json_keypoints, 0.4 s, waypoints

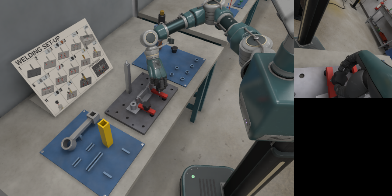R 376 -276 94, 0 0 -100, -42 91 0, 31, tips 15 22 124, 24 68 125, 6 69 125, -10 42 56, -22 41 51. Base. Camera 399 471 860, 3 -65 -76, -100 -6 1
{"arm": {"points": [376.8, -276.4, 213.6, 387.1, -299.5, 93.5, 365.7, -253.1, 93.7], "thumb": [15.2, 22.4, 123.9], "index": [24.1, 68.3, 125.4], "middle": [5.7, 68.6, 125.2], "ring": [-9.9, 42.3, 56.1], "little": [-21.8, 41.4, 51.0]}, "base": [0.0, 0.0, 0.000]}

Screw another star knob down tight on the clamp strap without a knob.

{"arm": {"points": [373.8, -276.7, 211.3, 380.9, -293.1, 91.2, 365.7, -260.1, 91.3], "thumb": [16.9, 41.6, 119.3], "index": [22.7, 58.5, 123.1], "middle": [5.5, 58.8, 121.9], "ring": [-10.0, 42.5, 56.1], "little": [-21.0, 40.6, 51.4]}, "base": [-0.1, 0.0, 0.000]}
